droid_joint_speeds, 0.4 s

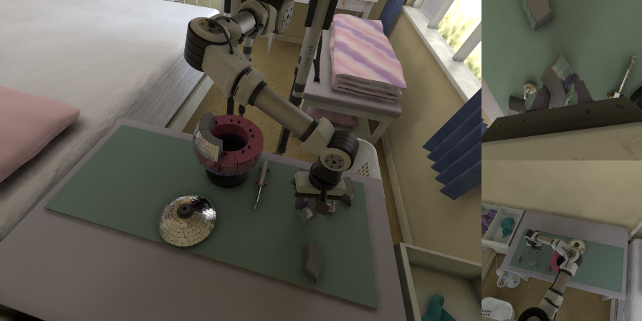R joints 20 94 -106 96 -87 73 63, 715 233 61, 0 1 -100, 20 -98 -1, 40. Torso joints 648. Base. Camera 1069 97 604, -64 -12 -76, -26 96 7

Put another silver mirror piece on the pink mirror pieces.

[0.25, 0.30, 0.27, 0.29, 0.27, 0.19, 0.26, 0.66, 0.000, 0.000, 0.000, 0.000]
